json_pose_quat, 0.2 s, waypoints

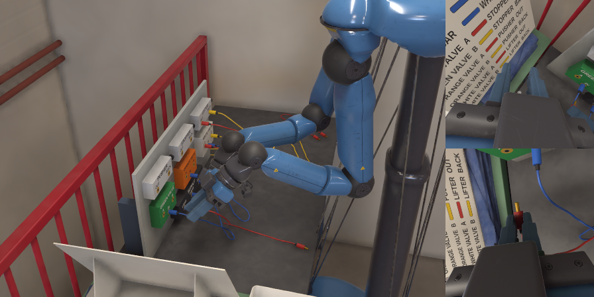R 472 224 181, 35 49 -80, 7 -87 -50, 12. L 429 399 307, 65 35 -67, 47 -88 0, 28. Base. Camera 32 1381 1157, 25 -81 -53, -96 -28 -3
{"right": {"position": [0.472, 0.224, 0.181], "rotation": [0.259, -0.949, 0.011, -0.181], "gripper": 0.012}, "left": {"position": [0.429, 0.399, 0.307], "rotation": [0.099, -0.887, -0.224, -0.392], "gripper": 0.028}, "base": [0.000, 0.000, 0.000]}

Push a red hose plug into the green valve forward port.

{"right": {"position": [0.500, 0.240, 0.182], "rotation": [0.262, -0.943, 0.048, -0.199], "gripper": 0.000}, "left": {"position": [0.429, 0.398, 0.308]}}
